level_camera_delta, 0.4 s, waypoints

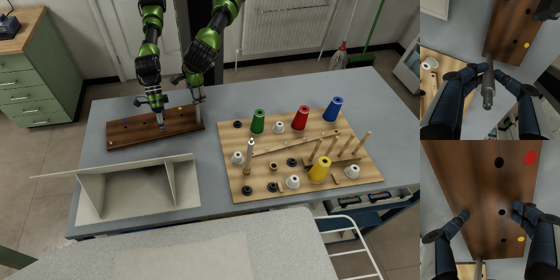R -229 776 689, 0 100 0, -22 0 98, 73, tips 0 -45 145, 12 45 146, -12 46 146. L -75 646 682, 0 100 0, -43 0 90, 6, tips 0 13 144, 12 -10 145, -12 -10 146. Base. Camera 813, -3 80 60, 100 4 0

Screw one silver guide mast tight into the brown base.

R499506502500500500499t500500500i500499500m500499500 L501499501501512500509t500505500i500495500m500495500 B500500500
